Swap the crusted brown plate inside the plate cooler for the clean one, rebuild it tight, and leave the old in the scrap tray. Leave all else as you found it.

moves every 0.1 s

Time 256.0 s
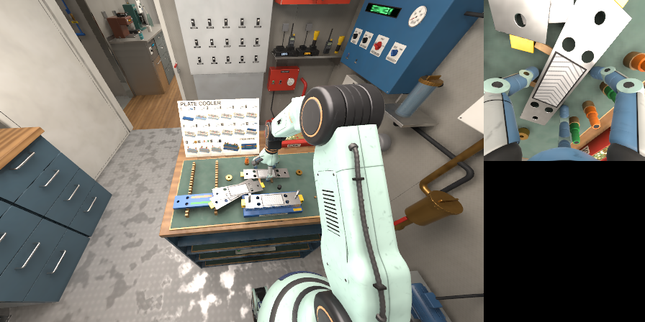C548 R531660377494600499492501600089t500447646i546527646m454526647e543539315 E495549

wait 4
Rt500508500i491494500m510494500
hold
Ri492495500
Rt500506500i493495500m506496500
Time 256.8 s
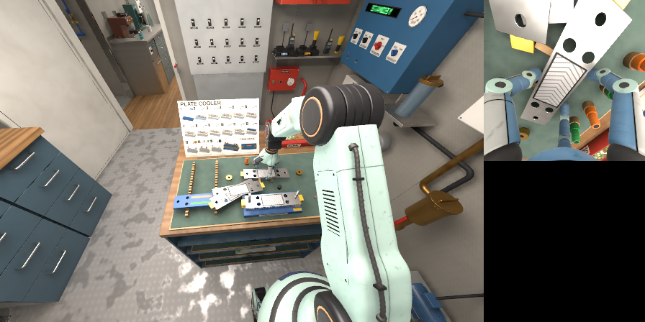C548 R531660377495600499492501600076t500452646i539523646m462523647e543539315 E495549

Rt500509500i492494500m507495499
Rt500511500i492492500m508493499
Rt500513499i493491499m507492498
Rt500515498i494489498m506491498
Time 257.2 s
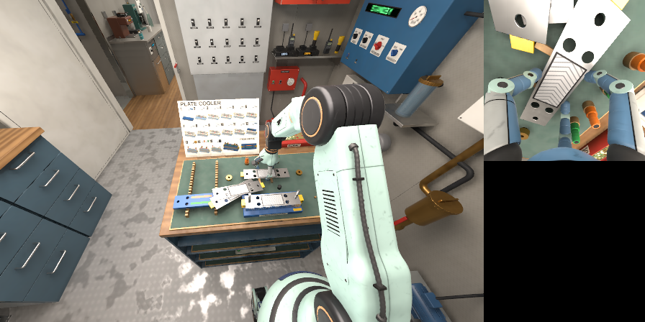C548 R531660377495600499492501600069t500453647i535522647m466522647e543539315 E495549

Rt500516497i496488498m504490498
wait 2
R500499500
R500497500
R500495500
R500495500
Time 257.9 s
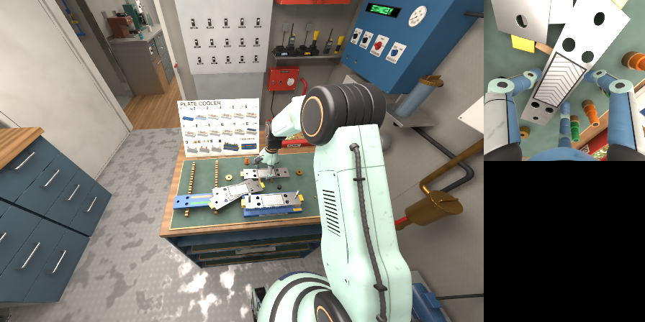C548 R531659377494600499492501600069t500453647i535522647m466522647e543539314 E495549

R500496500
R500496500
R500497500
hold
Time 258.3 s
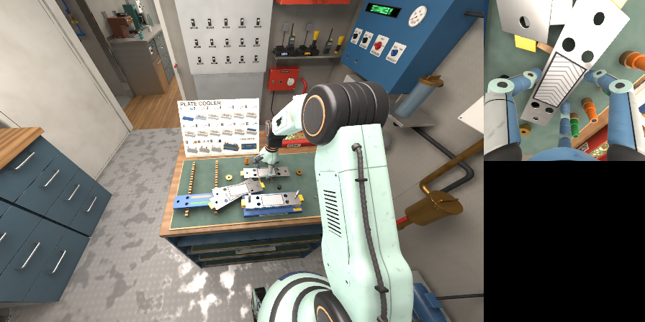C548 R531657377495600499492501600069t500453647i535522647m466522647e543538314 E495549

hold
R500490500
R500480500
R500471500
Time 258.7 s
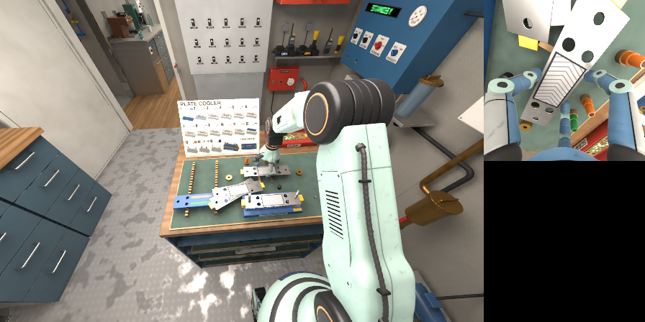C548 R531653377495600499492501600069t500453647i535522647m466522647e544536312 E495549

R500466500
R500463500
R500465499
R500469495
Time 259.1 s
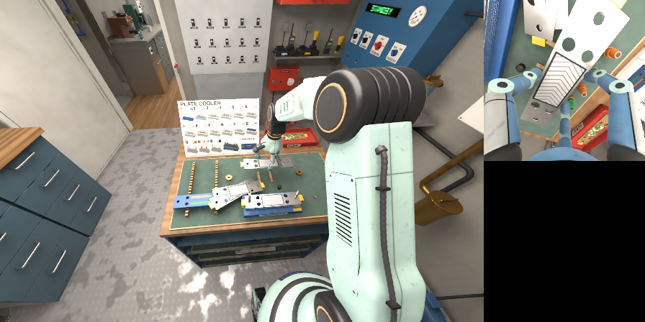C548 R531640377494600499492500600069t500453647i535521647m466522646e545529305 E495549

R500475488
R501482477
R501488468499500499500
R501493461
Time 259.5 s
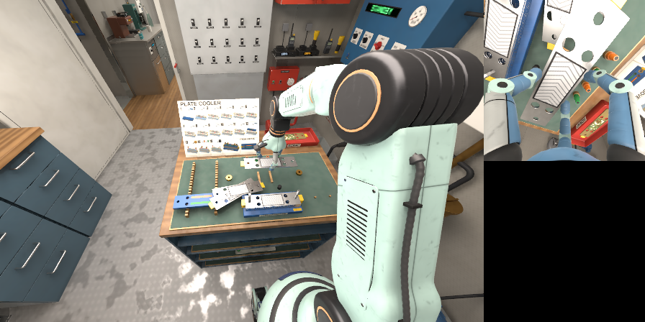C548 R532630368495600499492501600069t500453647i535521647m466522646e545522296 E495549

R501497457500500498500
R501499455
R501500454499500499500
R501500456499500499500
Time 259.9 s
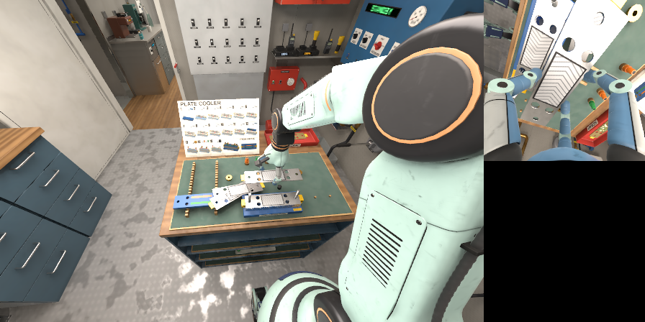C548 R532629348497600499492500600069t500453647i535521647m466522646e546514282 E495549

R501502460
R501508472499500499500
R500513485
R500509495
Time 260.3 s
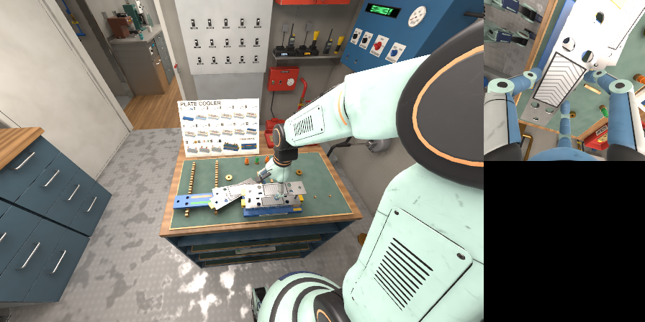C548 R533633336498600499492501600069t500453647i535521647m466522646e547511275 E495549

R500503499
hold
hold
hold
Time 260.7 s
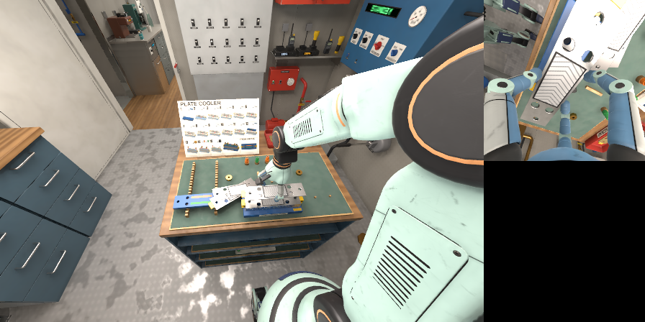C548 R533633335498600499492501600069t500453647i535521647m466522646e547511275 E495549

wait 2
R500501500
R500502500
R500503500
R500503500
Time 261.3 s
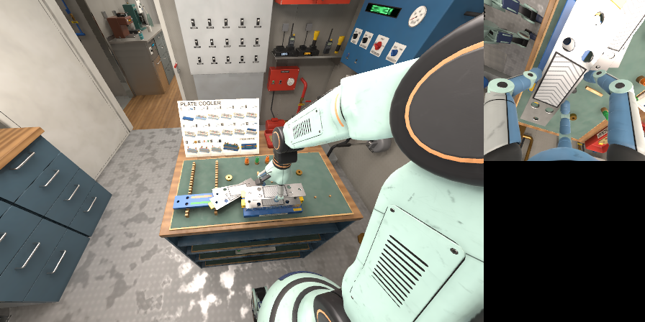C548 R533634335498600499492501600069t500453647i535521647m466522646e547511276 E495549

R500503500
R500503500
R500503500
R500503500
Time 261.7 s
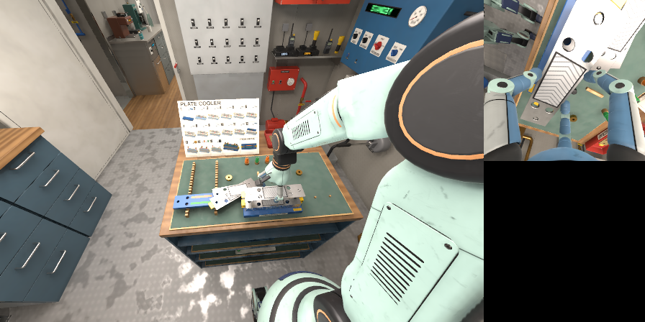C548 R533636335498600499492501600069t500453647i535521647m466522646e546512277 E495549

R500503500
R500503500
hold
hold
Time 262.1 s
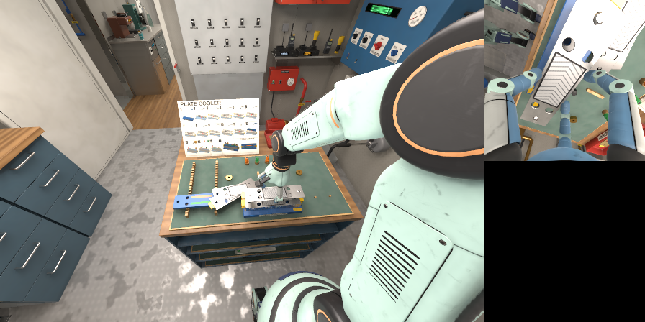C548 R533637335498600499492501600069t500453647i535521647m466522646e546512278 E495549

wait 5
R500501500
R500502499
R500503499
R500505500
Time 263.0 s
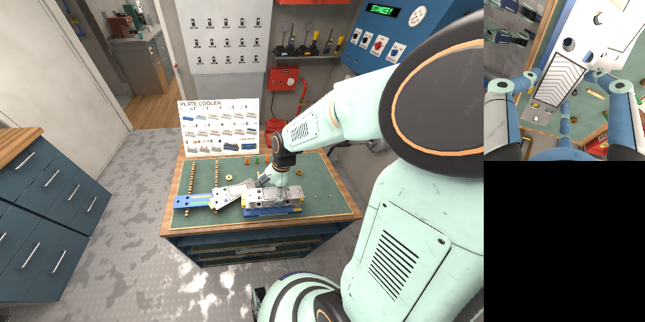C548 R533638335498600499492501600069t500453647i535521647m466522646e546512278 E495549

R500506500
R500506500
R500506500
R500506500
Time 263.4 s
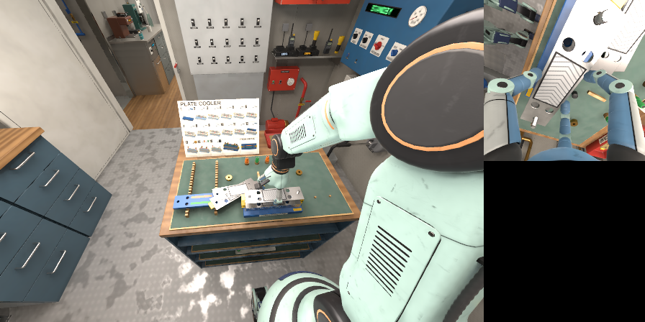C548 R533640335498600499492501600069t500453647i535521647m466522646e546513281 E495549

R500505500
R500505500
R500506500
R500506500
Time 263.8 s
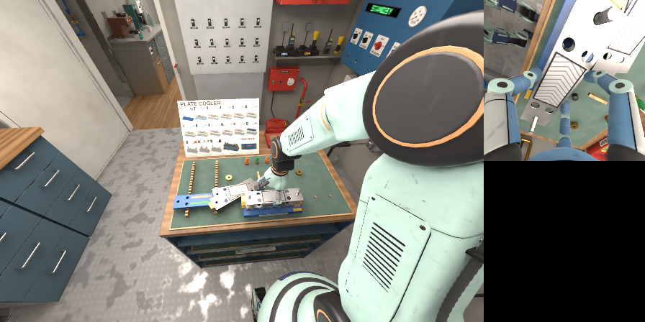C548 R533643335498600499492501600069t500453647i535521647m466522646e545514283 E495549

R500506500
R500506500
R500505500
R500505500
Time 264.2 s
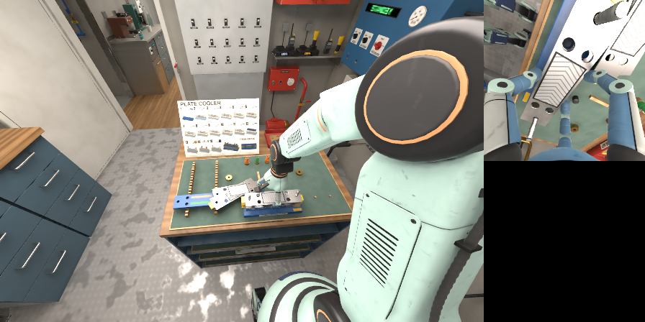C548 R533646335498600499492501600069t500453647i535521647m466522646e545515284 E495549

R500506500
R500506500
R500505500
R500505500
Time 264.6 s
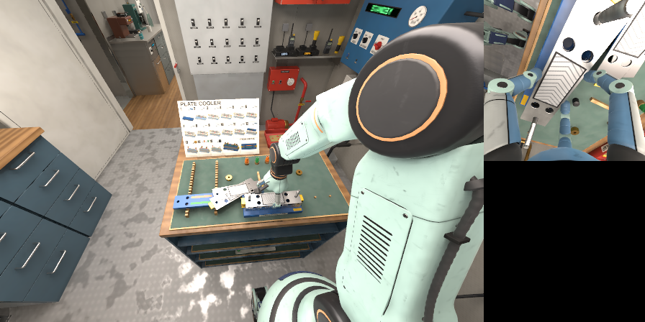C548 R533648335498600499492501600069t500453647i535521647m466522646e544516286 E495549

R500504500
R500503500
hold
hold
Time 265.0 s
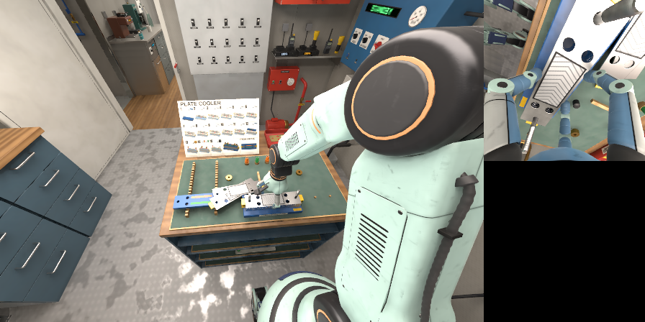C548 R533650335498600499492501600069t500453647i535521647m466521646e544517288 E495549

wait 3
R500501500t500501500i501500500m499500500
Rt500501500i499500500m501500500
Rt500498500i502501500m498501500
Rt500497500i504501500m496501500
Rt500491500i513506500m487505500
Rt500491499i514506499m486505500
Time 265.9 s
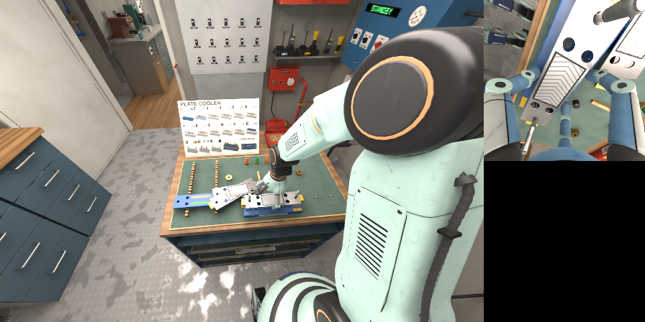C548 R533650335498600499492501600080t500448647i540524647m461524647e544517288 E495549

Rt500498499i508503499m491503500
Ri502500500m497501500
Rt500503500i499499500
hold
hold
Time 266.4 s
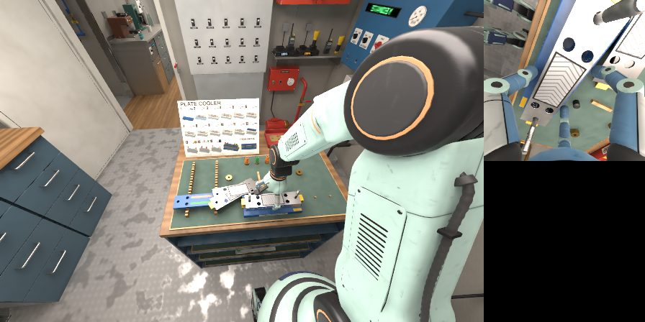C548 R533650335498600499492501600093t500446646i547527647m453527647e544517288 E495549

R500493500t500490500i509505500m491505500
R500486500
R500482500m493504500
R500481500
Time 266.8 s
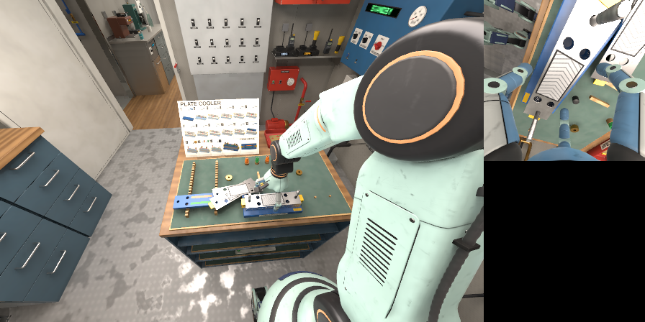C548 R533645335498600499492501600111t500436647i555532647m445532647e545515284 E495549

R500473500
R498466501
R490468503500498501500
R479476506500495503500
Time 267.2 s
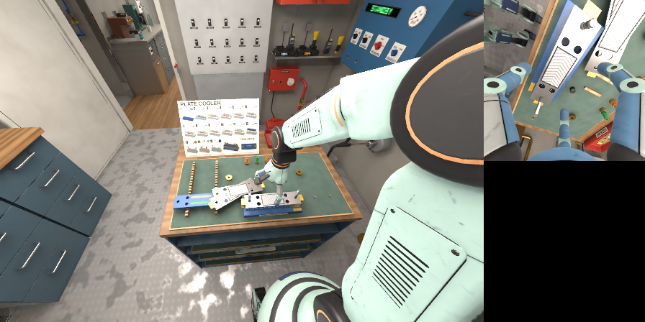C548 R531632336498600499490501600112t500436647i556532647m444532647e546511275 E495549

R465487511500492505500
R454496515500490506500
R450500515500489507500
R450501515500488508500
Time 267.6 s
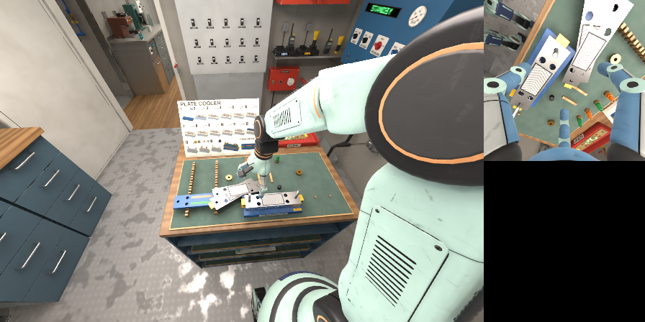C548 R512628341490599498476499597112t500436647i556532647m444532647e542513279 E495549

R451502514500488508500
R454505514500489507500
R468514510500493505500
R482523506500496504500
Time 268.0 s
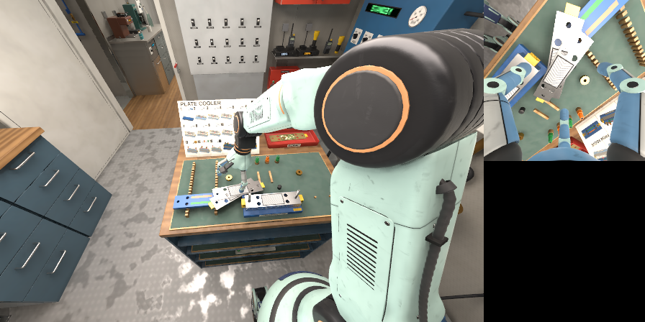C548 R494631347482598495462497593112t500436647i556532647m444532647e535518287 E495549

R493526502
R498525500
R500515500
hold
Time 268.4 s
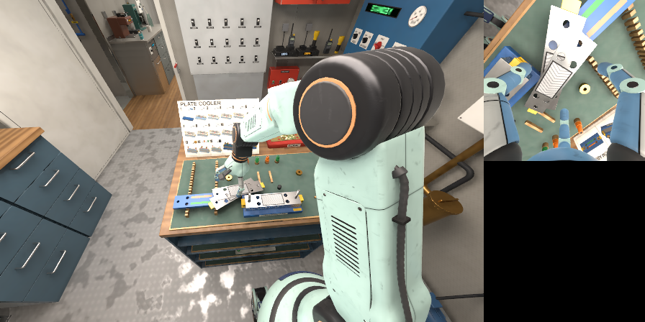C548 R492640347480598495461497592112t500436647i556532647m444532647e532522292 E495549

R501500500
hold
hold
hold
hold
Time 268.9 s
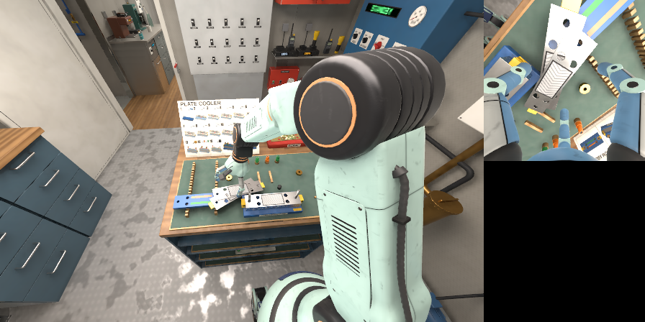C548 R492640347480598495461496592112t500436647i556532647m444532647e532522292 E495549

R498511500
R496521501
R495522501
R496517500
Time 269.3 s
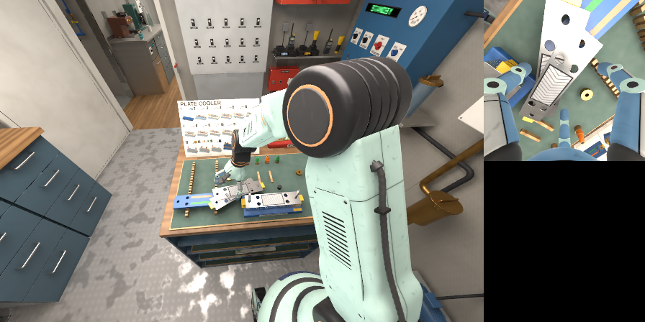C548 R490648347480598495461496592112t500436647i556532647m444532647e530525296 E495549

R498514499
R498511499
R498510499
R498509500
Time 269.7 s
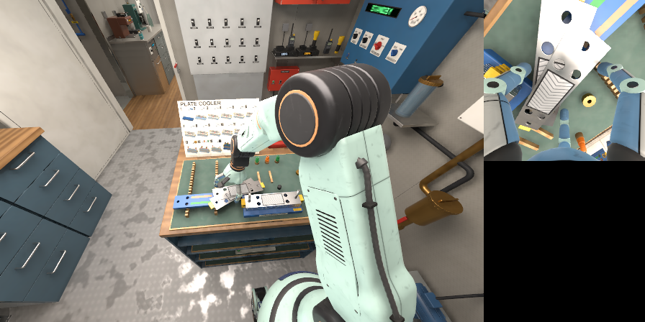C548 R489653347480598495461496592112t500436647i556532647m444532647e528527299 E495549

R499506500
hold
hold
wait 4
Rt500521500i485491501m515491501
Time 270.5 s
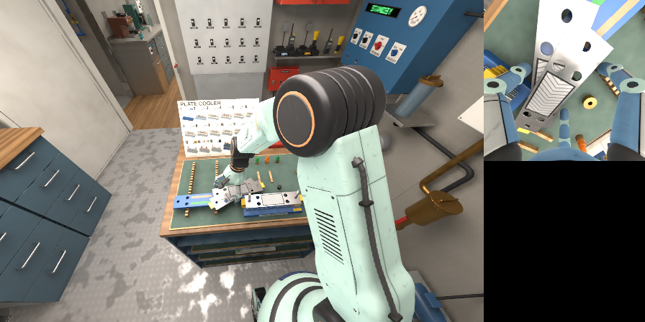C548 R489654347480598495461496592112t500436647i556532647m444532647e528528299 E495549

hold
Rt500520499i485491500m515491500
Rt500519498i488493499m515491499
Rt500519497i486490498m513493498
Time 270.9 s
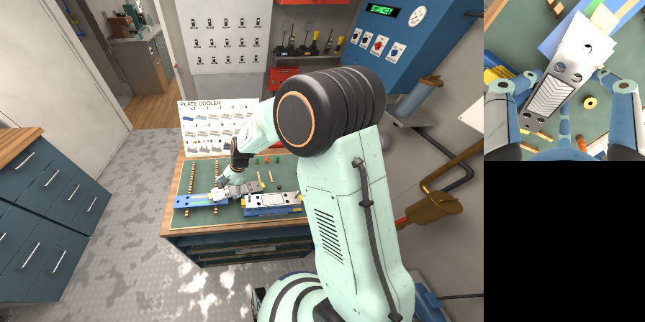C548 R489654347480598495461496592075t500456647i539526647m463524648e528528299 E495549

Rt500521496i487488498m514490497
Rt500520495m512487497
Rm510484497
Rt500519495m508482496
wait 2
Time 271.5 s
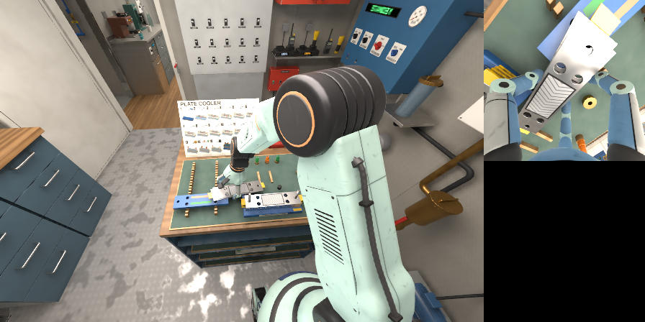C548 R489654347480598495461496592068t500456647i535525647m468523647e528528299 E495549

R499499498501500499500
R498498497501500497500
R497498496501500497500
R497498496501500497500
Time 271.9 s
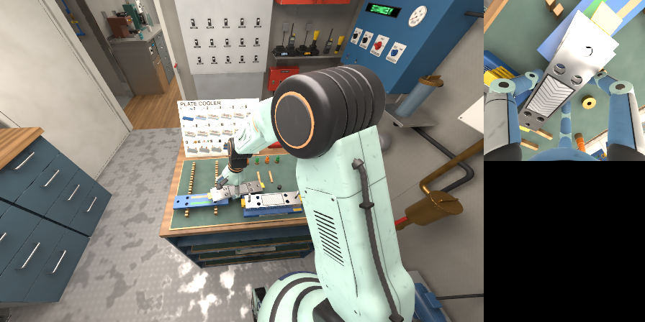C548 R488654347482598497461496592067t500456647i533525647m468523647e527528298 E495549

R497498495
R497498494500500498500t500502499
R497498494t500503499i496490499
R497499493i498492499m506482496
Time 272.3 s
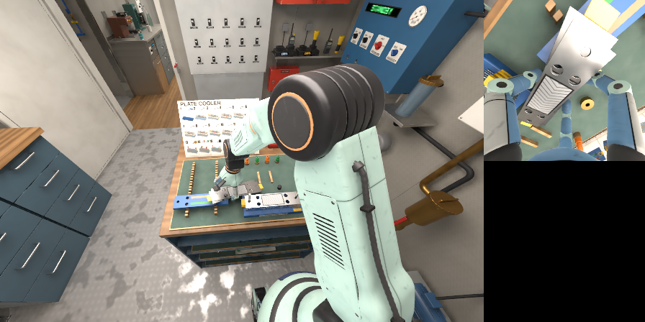C548 R487653345485599498460496591065t500452647i530519647m470523646e526527297 E495549

R498500493499501500500t500511499i500497500m503483497
R498500492t500516498i501499500m501483498
R498499492t500520497i502500500m500483498
R498499492
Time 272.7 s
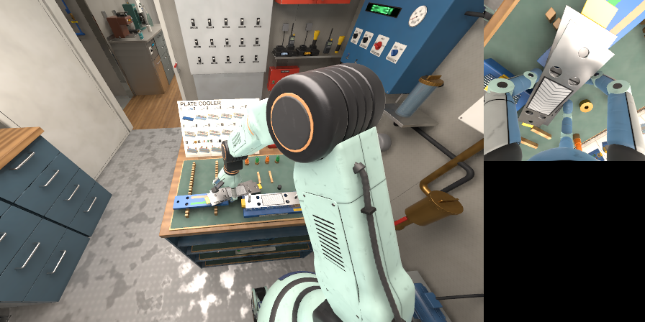C548 R486653344485599498459496591065t500455647i531521647m470525646e525527296 E495549

R499500494
hold
Rt500500499i497494499
Ri494493498
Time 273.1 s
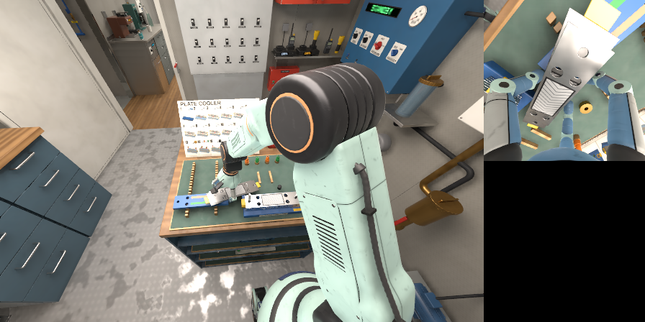C548 R485653343485599498459496591066t500456647i532521647m470527646e525526295 E495549

Ri493492498m501485499
Rt500507499i495496498m499487499
Rt500512499i498497499m497487499
Rt500516499i500497499
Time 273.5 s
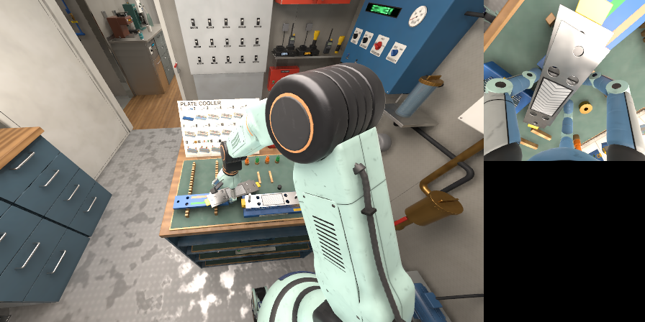C548 R485653343485599498459496591063t500453646i528518646m471526646e525526295 E495549

hold
Rt500504500
Rt500505499
R501500499t500507498m499485499
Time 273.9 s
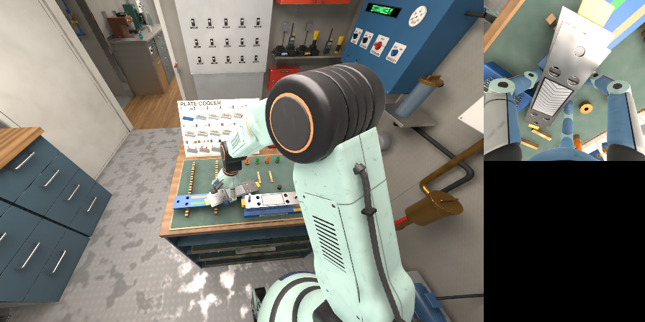C548 R485653343485599498460496591064t500454647i529519646m471527646e525526295 E495549

R501500501499501500500t500510498i499496499
R501500502499500500500t500513497
R501500503t500516497m500486499
R501500504500500500500
